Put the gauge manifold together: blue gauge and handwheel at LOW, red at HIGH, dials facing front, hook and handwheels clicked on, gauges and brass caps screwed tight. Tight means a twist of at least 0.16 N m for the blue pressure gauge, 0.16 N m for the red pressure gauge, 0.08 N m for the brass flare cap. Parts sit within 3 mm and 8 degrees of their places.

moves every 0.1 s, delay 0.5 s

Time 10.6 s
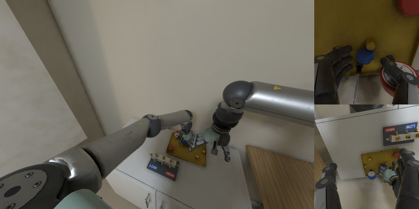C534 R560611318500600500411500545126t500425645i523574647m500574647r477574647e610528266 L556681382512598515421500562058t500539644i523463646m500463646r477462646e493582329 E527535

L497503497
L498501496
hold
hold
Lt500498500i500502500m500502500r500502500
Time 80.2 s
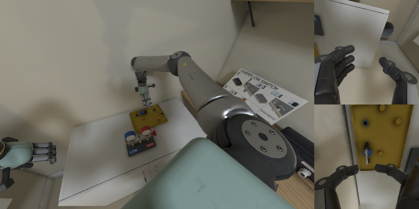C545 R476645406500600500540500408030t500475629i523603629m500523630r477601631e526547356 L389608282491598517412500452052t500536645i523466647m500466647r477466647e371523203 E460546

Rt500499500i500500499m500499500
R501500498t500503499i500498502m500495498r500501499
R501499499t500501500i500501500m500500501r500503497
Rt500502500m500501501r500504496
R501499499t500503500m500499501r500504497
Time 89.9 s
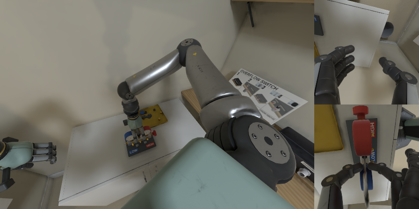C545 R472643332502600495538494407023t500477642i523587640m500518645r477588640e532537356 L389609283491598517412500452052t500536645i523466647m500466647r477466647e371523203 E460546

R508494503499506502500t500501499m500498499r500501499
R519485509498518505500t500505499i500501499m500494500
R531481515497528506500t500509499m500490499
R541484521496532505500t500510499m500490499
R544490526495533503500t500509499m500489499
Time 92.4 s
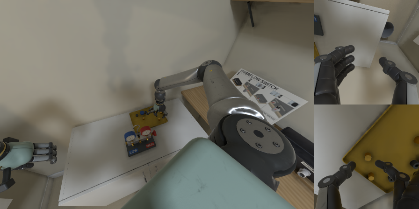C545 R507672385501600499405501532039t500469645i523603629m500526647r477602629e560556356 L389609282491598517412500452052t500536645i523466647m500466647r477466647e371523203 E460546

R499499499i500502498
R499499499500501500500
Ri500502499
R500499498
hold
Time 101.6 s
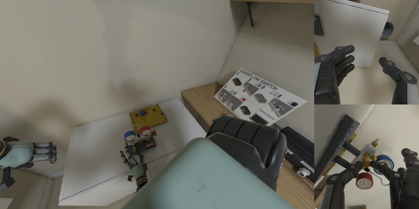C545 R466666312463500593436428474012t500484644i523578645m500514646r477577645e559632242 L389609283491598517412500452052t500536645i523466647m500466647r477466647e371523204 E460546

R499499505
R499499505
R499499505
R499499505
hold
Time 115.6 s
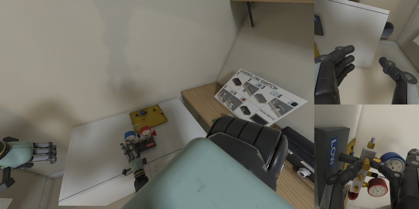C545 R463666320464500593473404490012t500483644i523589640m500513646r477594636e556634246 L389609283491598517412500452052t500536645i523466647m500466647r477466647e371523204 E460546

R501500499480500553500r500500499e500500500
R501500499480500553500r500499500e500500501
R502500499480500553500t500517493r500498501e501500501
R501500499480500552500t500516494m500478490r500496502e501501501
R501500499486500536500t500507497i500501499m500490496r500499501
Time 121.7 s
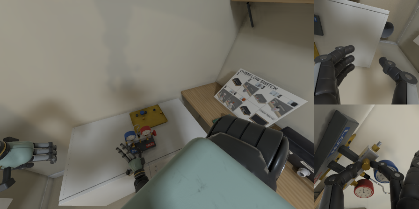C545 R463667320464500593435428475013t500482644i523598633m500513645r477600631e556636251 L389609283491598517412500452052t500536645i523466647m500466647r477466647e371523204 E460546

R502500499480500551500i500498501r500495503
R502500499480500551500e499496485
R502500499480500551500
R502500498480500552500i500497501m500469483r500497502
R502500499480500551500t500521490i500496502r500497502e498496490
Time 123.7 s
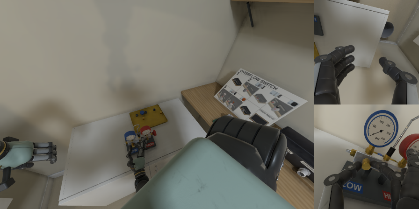C545 R463666320464500593577444529017t500481644i523585642m500516646r477584643e556633243 L389609283491598517412500452052t500536645i523466647m500466647r477466647e371523204 E460546

R501500499519500450500t500502502m500497501e498500498
R501499499518500453500t500503501r500510492
R501499500512500470500m500496500
Rt500505500m500497500
Rt500504499i500499500m500493498r500499501
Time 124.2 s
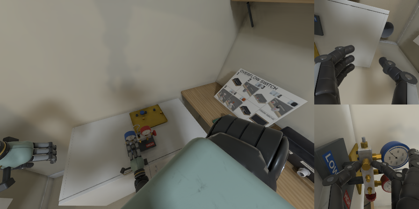C545 R463666320464500593493400497021t500479644i523589639m500518646r477588641e556635250 L389609283491598517412500452052t500536645i523466647m500466647r477466647e371523204 E460546

Rt500511495i500496503m500482492r500497503
R501499500500500500500t500517492i500494505m500473486r500493506
Rt500515493i500494505m500476488r500492506
R502499499496500510500t500515494i500494505m500477489r500493506
R502499499490500527500t500515494i500494505r500494505
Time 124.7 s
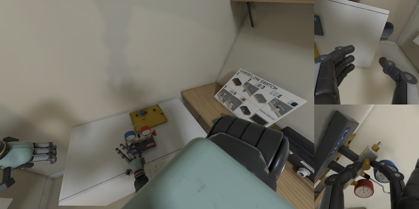C545 R463667320464500593435428475016t500481645i523602629m500515647r477603629e556636252 L389609283491598517412500452052t500536645i523466647m500466647r477466647e371523204 E460546

R502499499485500538500t500516494i500493505m500476489r500493504
R502499499484500541500i500493504
R502499499484500542500i500493504r500497502
R502499500484500542500t500515494i500493504m500477489
R502500500487500532500i500493504m500478490
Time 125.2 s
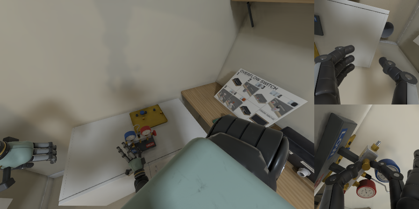C545 R463666320464500593444420478013t500483644i523595635m500513646r477595636e556635251 L389609283491598517412500452052t500536645i523466647m500466647r477466647e371523204 E460546

R501500499494500516500t500514494i500493504m500480490
Rt500513495m500481491
hold
Rm500481492
R501499499497500506500t500512495m500482492
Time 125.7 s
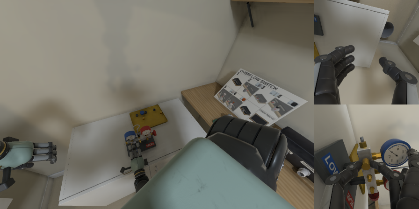C545 R463666320464500593516402506012t500483645i523585642m500513646r477586642e556633244 L389609283491598517412500452052t500536645i523466647m500466647r477466647e371523204 E460546

R501499499494500516500
R501500499494500516500
R501500499496499509500
hold
R502500500500500500500
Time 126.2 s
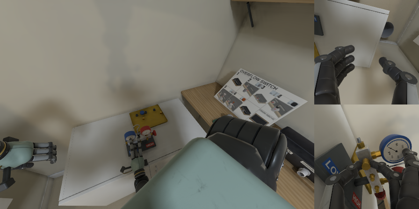C545 R463666320465500594525403509013t500483645i523579645m500513646r477587642e555633242 L389609283491598517412500452052t500536645i523466647m500466647r477466647e371523204 E460546

hold
R502500500498500506500e499501501
R502500500494500516500
R502500500493500517500
Rm500480491
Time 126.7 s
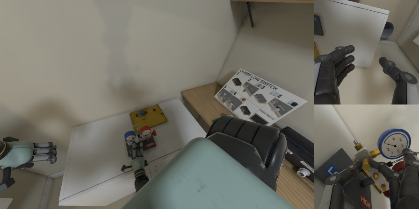C545 R463666320464500593541410516013t500483645i523579645m500513646r477587642e556632240 L389609283491598517412500452052t500536645i523466647m500466647r477466647e371523204 E460546

R501499499499500502500
R501499499
hold
Rt500506498m500490496r500501499
R501499499500500499500t500499500m500499500r500501500
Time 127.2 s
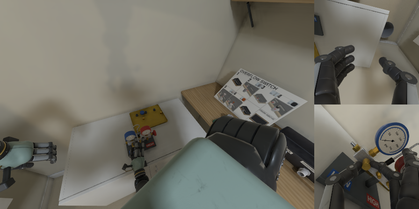C545 R463666320464500593556420521013t500483644i523579645m500514646r477587641e556632239 L389609283491598517412500452052t500536645i523466647m500466647r477466647e371523204 E460546

R502499498m500501500
R503500496500500501500t500499500r500501499
R505500491m500500499
R508500484t500499500m500501500r500499501
R516497480499500497500t500495500i500502499m500505500
R529493480499500492500t500492500i500512493m500510500r500508494
R541490491497500487500i500517489
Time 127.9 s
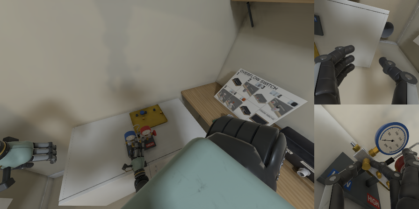C545 R463666320464500593555420522016t500481645i523579645m500515647r477586642e556632239 L389609283491598517412500452052t500536645i523466647m500466647r477466647e371523204 E460546

R548487510494499483500t500496500i500517489r500513490e551487509
R549484524492499480500t500498500i500513491m500502500r500512491e552486518
R546483532491498480500i500508494r500509493
R542484537491498480500i500504496r500504497
R537485540491497480500i500502498r500504496
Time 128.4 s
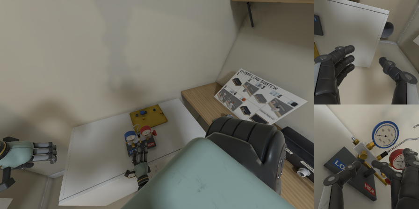C545 R471665311464503593551417523024t500478645i523582644m500519647r477587641e564628234 L389609283491598517412500452052t500536645i523466647m500466647r477466647e371523204 E460546

R533485544490496480500i500502498
R529486547489496480500i500504496r500503497
R524488550488495479500i500504496r500503498
R517490550486493479500r500502498e497511553
R510491544487493481500i500504496r500504496e494510557
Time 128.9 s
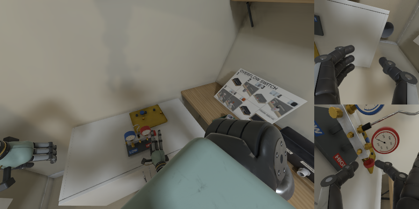C545 R493659322467527590522409536034t500474645i523601631m500525647r477599633e589620242 L388609283491598517412500453052t500536645i523466647m500466647r477466647e370523204 E460546

R503495531490494487500i500504496r500502498e496503548
R499497525491495490500r500502498e494503530
R499498522492496491500e475517496
R498498524492495490500
R491501527488492488500
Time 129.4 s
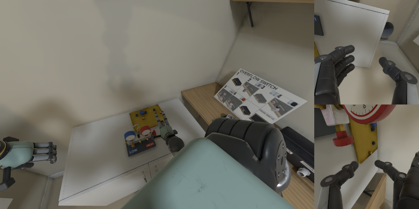C545 R509652350476560577479420556034t500473645i523600632m500525647r477600631e596621265 L388609283491598517412500452052t500536645i523466647m500466647r477466647e371523204 E460546

R482504532485490486500
R472507534484488486500
R467510534482487487500
R461513529482486490500
R457515523483486492500
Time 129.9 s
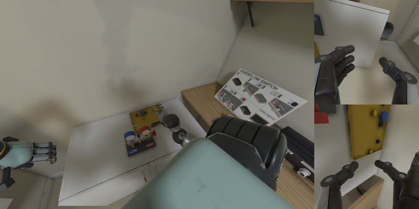C545 R510650366484576563457437565034t500473645i523600632m500525647r477602629e583629272 L389608283491598517412500452052t500536645i523466647m500466647r477466647e370523204 E460546

R454519516483486493500
R454524511484486494500
R461528508485487496500
R473529504487489498500
R487520501492493499500
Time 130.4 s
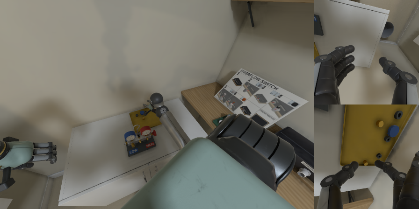C545 R497655381493593536432469567034t500473645i523600632m500525647r477602629e545636294 L389609283491598517412500452052t500536645i523466647m500466647r477466647e371523203 E460546

R497507499
hold
hold
hold
hold
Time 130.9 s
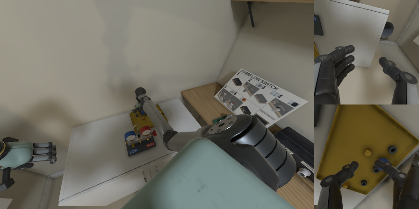C545 R473670388500600502413499550034t500473645i523600632m500525647r477602629e520625311 L389609283491598517412500452052t500536645i523466647m500466647r477466647e371523203 E460546

hold
hold
hold
R501510498
R502521498
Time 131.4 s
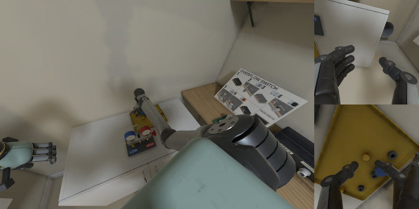C545 R471672388500600500412500548034t500473645i523600632m500525647r477602629e519624312 L389608283491598517412500452052t500536645i523466647m500466647r477466647e371523203 E460546

R502522499
R501515500
R501507499
hold
R501499499
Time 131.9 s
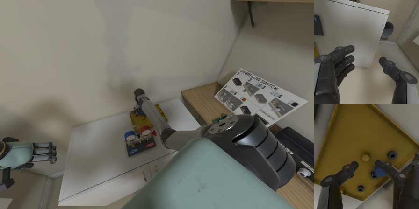C545 R471674388500600500412500548034t500473645i523600632m500525647r477602629e519625311 L389609283491598517412500452052t500536645i523466647m500466647r477466647e371523203 E460546

hold
hold
hold
R501500500t500503500i500503497m500497500
R500501500t500507500m500493500
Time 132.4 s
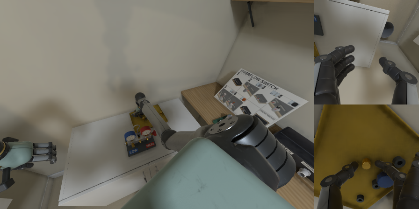C545 R472681388500600500412500548034t500473645i523600632m500525647r477602629e519625311 L389609283491598517412500452052t500536645i523466647m500466647r477466647e371523203 E460546

Rt500510500m500490500
R501499499500501500500t500502499i500503497m500497499
R501499499500500500500t500507498i500501499m500490497r500497503
R501499499t500502500i500503497m500498500r500501500
R501496499t500503501m500497501
R501491500t500501500m500498500r500500499
R501484500t500507497i500501499m500487495r500497503
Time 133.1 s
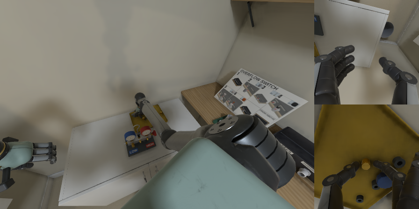C545 R472682388500600500412500548023t500478645i523599632m500520647r477602629e519625311 L389609283491598517412500452052t500536645i523466647m500466647r477466647e371523203 E460546

R501479500t500513494i500498502m500479490r500495504
R501485499t500514494i500495504m500479490r500494505
Rt500515494i500495504m500479490r500493505
Ri500495504m500479490r500494505
Ri500495503r500494504
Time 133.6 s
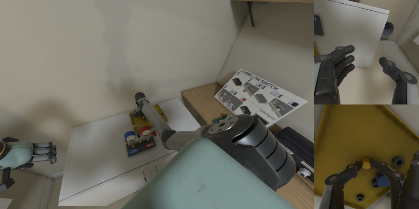C545 R472680388500600500412500548016t500482645i523598633m500516647r477602630e519625311 L389609283491598517412500452052t500536645i523466647m500466647r477466647e371523203 E460546

R501496499501499501500r500493504
R504480497505499503500
R507463494510500505500i500495503r500495503
R512457490515500508500i500493504r500494503
R517458486518500510500
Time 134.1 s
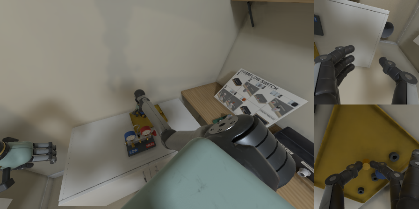C545 R472675388500600500412500548012t500483644i523594637m500513645r477594637e519625311 L389609283491598517412500452052t500536645i523466647m500466647r477466647e371523203 E460546

R520463482520500510500
R521467480520500510500i500497501r500496502
R523472478520500510500
R525475476521501510500i500497501r500497501
R526478473521501510500i500497501
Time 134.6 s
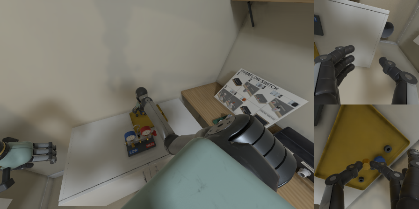C545 R474662386493599514412487547012t500483644i523586641m500513645r477585642e525630304 L389609282491598517412500452052t500536645i523466647m500466647r477466647e371523203 E460546

R525480471521501510500
R521484472520500509500e591481481
R519489472518500509500e589470496
R519494469517501508500e565471482
R521496464519501508500e544472454
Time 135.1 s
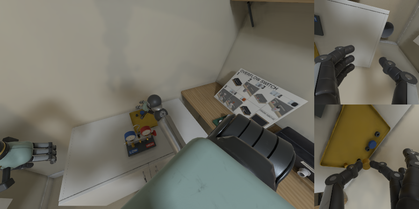C545 R485644376475583550418454535012t500483644i523580644m500513645r477579645e544638280 L389609283491598517412500452052t500536645i523466647m500466647r477466647e371523203 E460546

R521498458521502508500e533470437
R518502453521502508500
R513508450520502507500
R506515449518502505500
R498522449516502504500
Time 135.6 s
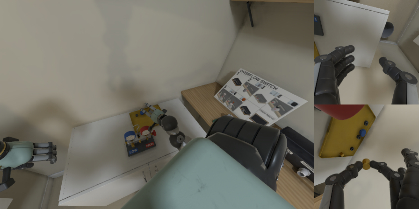C545 R495636361463555575429432515012t500483644i523578645m500513645r477578645e585628267 L389609283491598517412500452052t500536645i523466647m500466647r477466647e370523204 E460546

R490528451513502502500
R481533455510502500500
R474536462508501499500
R467538470506501498500
R463538482503501497500e457527503
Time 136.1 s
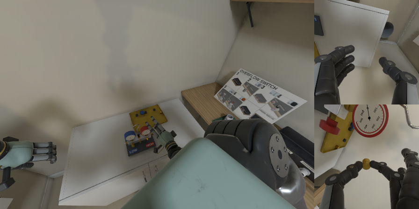C545 R503638336461520590438422490012t500483644i523578645m500513645r477578645e597611238 L388608283491598517412500452052t500536645i523466647m500466647r477466647e370523205 E460546

R462534496502500497500e460529514
R469523512503500498500e466524516
R479513516502500499500
R491505510
hold
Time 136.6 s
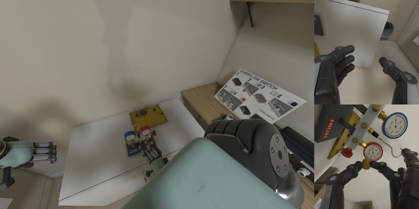C545 R492655314464503593438425478012t500483644i523578645m500513645r477578645e581615226 L388609283491598517412500452052t500536645i523466647m500466647r477466647e371523205 E460546

hold
hold
hold
R498500506
R496500512501499500500
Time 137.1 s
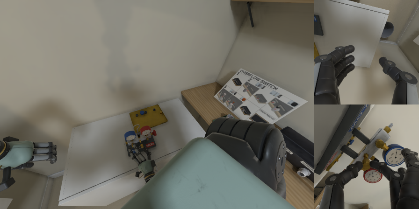C545 R477666317464500593435428475012t500483644i523578645m500513645r477578645e566626231 L389609283491598517412500452052t500536645i523466647m500466647r477466647e371523204 E460546

R496500512
R498500509
R499500506
R499499505
R499499504
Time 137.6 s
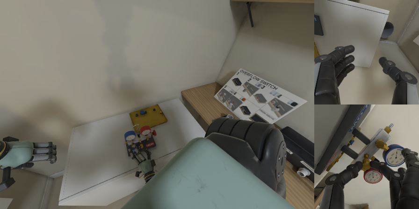C545 R477667318464500593435428475012t500483644i523578645m500513645r477578645e566626232 L389609283491598517412500452052t500536645i523466647m500466647r477466647e371523204 E460546

R500499504
hold
hold
R500499503491500524500t500516493m500475487
R500498502481500546500t500518492m500472485
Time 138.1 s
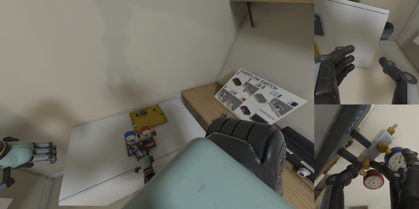C545 R475667323463500593435428474012t500483644i523578645m500513645r477578645e564628235 L389609283491598517412500452052t500536645i523466647m500466647r477466647e371523204 E460546

R501498502478500554500t500519492m500471484
R501499502479500554500e496497493
R501499503479500552500e500501502
R501499503479500553500e500500500
R502500503479500552500e499501500
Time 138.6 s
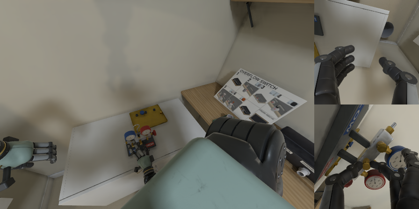C545 R475667323463499593446419478012t500484644i523578645m500513645r477578645e564628234 L388609283491598517412500452052t500536645i523466647m500466647r477466647e371523205 E460546

R501500503479500553500e500501502
R501500503479500553500e499500500
R501501503479500553500e499501501
R501501503479500553500e499501502
R501501503479500554500e498500500
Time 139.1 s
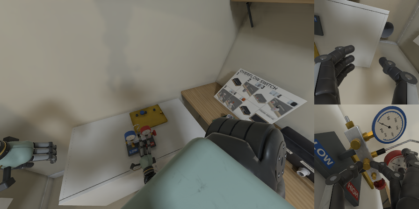C545 R475666323463500593540410516011t500484644i523578645m500513645r477578645e562626230 L389609283491598517412500452052t500536645i523466647m500466647r477466647e371523205 E460546

R500502503483500542500t500509497m500485494e498501500
R499502503492500519500t500501500m500499500
R499502503503500491500t500499500m500501500
R499501503513500466500
R500500503520500450500t500499500
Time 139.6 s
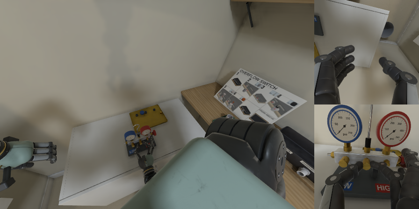C545 R475666324464500593592483536011t500484644i523578645m500513645r477578645e562626230 L388609283491598517412500452052t500536645i523466647m500466647r477466647e371523205 E460546

R501499501522500446500m500500499e508508521
R501499499522500446500t500498499m500500499
R501499499522500445500
R501499499521500447500
R500499499521500446500
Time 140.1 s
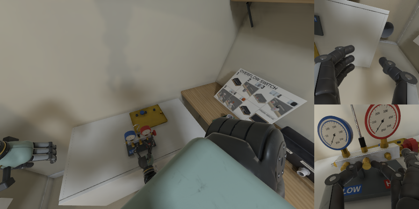C545 R475667324464500593593508536016t500482644i523578645m500516646r477578645e563627232 L388609283491598517412500452052t500536645i523466647m500466647r477466647e371523205 E460546

R500500500522500445500e501506520
R501500500522500446500t500500501i500503499m500501501r500503499
R501499500522501446500t500500502i500525484m500500502r500525484
R500500499521501446500t500502502m500498502
R500500499517500457500t500503501i500519487m500497501
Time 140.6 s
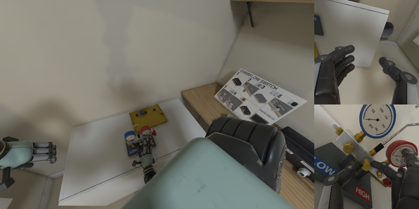C545 R475666324463500593548414519018t500481643i523578645m500517645r477578645e566630242 L389608283491598517412500452052t500536645i523466647m500466647r477466647e371523204 E460546

R501500499508500480500t500505500m500496500
R501499500t500503499i500501499m500496498r500502498
R501499500500500500500t500508497i500498502m500487495r500497503
Rt500513494i500494505m500479490r500494505
Rt500514494i500494505r500494505
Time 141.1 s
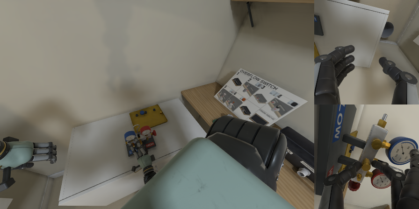C545 R475667324464500593449416480019t500480645i523596635m500517647r477595635e567633251 L389609283491598517412500452052t500536645i523466647m500466647r477466647e371523204 E460546

Rt500515494i500494505m500479491r500494505
Ri500494505r500494505
R502498499i500494505r500493505
Ri500494504
R502499499
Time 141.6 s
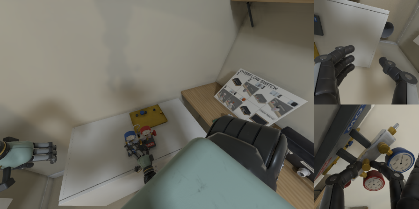C545 R475667324463500593435428474013t500482645i523601631m500514646r477600631e567633252 L389609283491598517412500452052t500536645i523466647m500466647r477466647e371523204 E460546

Rt500513495i500497502m500481492r500495503
Ri500495503m500482492r500494503
R502499499498500504500
R502499499491500523500t500512495i500497502m500483492r500495502e500499496
R503498499483500544500i500498501r500495502
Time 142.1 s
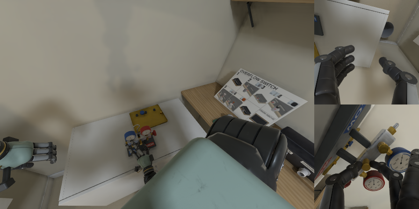C545 R475667324463500593435428475013t500483645i523590639m500513646r477590639e567633252 L389609283491598517412500452052t500536645i523466647m500466647r477466647e371523204 E460546

R503498499479500554500i500498501r500495502
R503499499478500555500i500499500r500496502
R503499500478500555500i500499500
R503500500478500556500t500513495i500498501e498496485
R503500500477500556500i500497502
R503500499478500555500
